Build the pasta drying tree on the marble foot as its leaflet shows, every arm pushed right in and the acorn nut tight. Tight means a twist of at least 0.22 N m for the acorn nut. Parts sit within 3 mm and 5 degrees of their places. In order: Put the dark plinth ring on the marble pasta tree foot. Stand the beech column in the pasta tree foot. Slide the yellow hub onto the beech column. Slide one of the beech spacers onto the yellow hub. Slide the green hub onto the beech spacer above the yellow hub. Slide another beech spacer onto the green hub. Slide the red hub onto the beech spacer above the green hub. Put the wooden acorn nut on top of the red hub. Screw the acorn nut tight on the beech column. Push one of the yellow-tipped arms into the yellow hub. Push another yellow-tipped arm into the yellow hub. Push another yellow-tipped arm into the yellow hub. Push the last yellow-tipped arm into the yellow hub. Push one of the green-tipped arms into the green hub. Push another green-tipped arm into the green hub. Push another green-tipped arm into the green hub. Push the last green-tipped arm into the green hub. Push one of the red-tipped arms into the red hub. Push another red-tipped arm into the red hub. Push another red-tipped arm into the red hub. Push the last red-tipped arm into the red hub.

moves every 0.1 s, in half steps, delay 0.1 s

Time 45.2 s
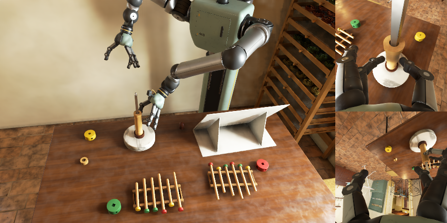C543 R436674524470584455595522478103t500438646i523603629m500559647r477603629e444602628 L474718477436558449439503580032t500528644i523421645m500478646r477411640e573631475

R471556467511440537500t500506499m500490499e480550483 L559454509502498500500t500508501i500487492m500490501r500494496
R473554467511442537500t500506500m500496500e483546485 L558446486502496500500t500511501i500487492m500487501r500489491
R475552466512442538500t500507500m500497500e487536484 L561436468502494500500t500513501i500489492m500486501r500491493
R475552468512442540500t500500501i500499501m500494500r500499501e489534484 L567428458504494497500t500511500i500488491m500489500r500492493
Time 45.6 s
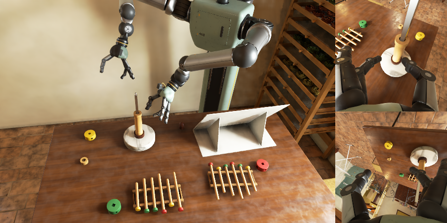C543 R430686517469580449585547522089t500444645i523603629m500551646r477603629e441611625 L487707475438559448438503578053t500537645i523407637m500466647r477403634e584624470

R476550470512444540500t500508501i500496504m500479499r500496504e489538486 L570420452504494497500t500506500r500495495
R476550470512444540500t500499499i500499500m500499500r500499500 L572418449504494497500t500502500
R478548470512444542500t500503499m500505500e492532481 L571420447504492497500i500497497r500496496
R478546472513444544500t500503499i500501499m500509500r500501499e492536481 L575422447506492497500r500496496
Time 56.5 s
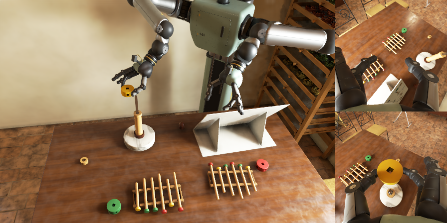C543 R461669469441557443428494569051t500463644i523579645m500531646r477586642e465599566 L551660437451567444425500566066t500543645i523397629m500459647r477398629e660611476

R528510529e520478496
R514516518e513488493
R506522509500498500500e511494492
R501524506e509498492
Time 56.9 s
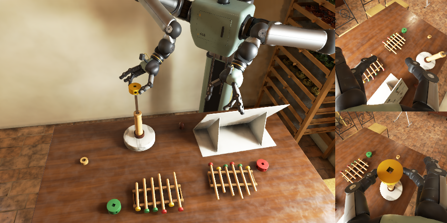C543 R466672474441557443427494569051t500463644i523579645m500531646r477586642e469595565 L551659437451567444425500566066t500543645i523397629m500459647r477398629e660611476

R499520504
R501518504
R501518504
R501516504
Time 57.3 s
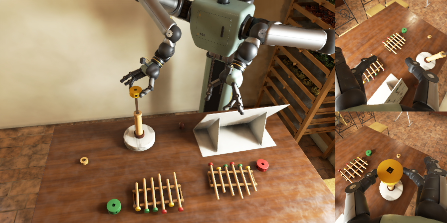C543 R467677474442557442427494568051t500463644i523579645m500531646r477586642e469596564 L551660437451567444425500566066t500543645i523397629m500459647r477398629e660611476

R498508502
hold
R501498504
hold
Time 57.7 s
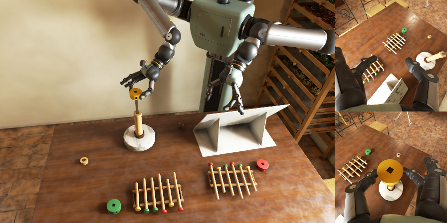C543 R466678474442557442427494568051t500463644i523579645m500531646r477586642e469597563 L551660437451567444425500566066t500543645i523397629m500459647r477398629e660611476

hold
R501522504
R501546504
R500564502
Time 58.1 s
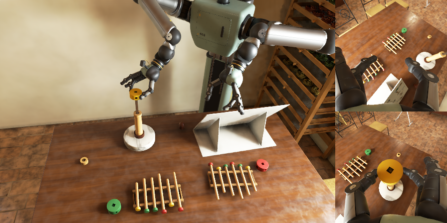C543 R466682474442557442427494568051t500463644i523579645m500531646r477586642e469600561 L551659437451567444425500566066t500543645i523397629m500459647r477398629e660611476

R500572502
R500574502
R500570502500500500500
R501558504
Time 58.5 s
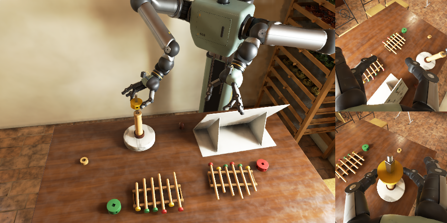C543 R466697474442557442427494568051t500463644i523579645m500532646r477586642e469610556 L551660437451567444425500566066t500543645i523397629m500459647r477398629e660611476

R501546504
R501526504
hold
hold
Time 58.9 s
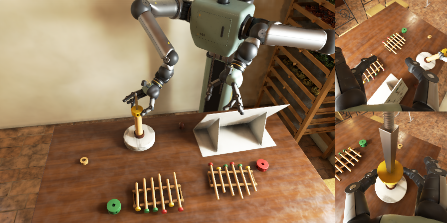C543 R466705474442557442427494568051t500463644i523579645m500532646r477586642e469614555 L551660437451567444425500566066t500543645i523397629m500459647r477398629e660611476

hold
Rt500523494i500499500m500467489
Rt500508499m500488498
Rt500499500i500501500m500500501
Ri500501500m500500499
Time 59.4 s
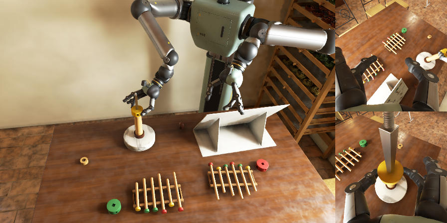C543 R467705474442557442427494568053t500463644i523578645m500533647r477586642e469614555 L551660437451567444425500566066t500543645i523397629m500459647r477398629e660611476

Rt500499500m500500499
Rt500499500m500500499
Rt500497500m500502500
Rt500493500i500508496m500507500r500506496
Rt500489500i500514492m500512500r500509494
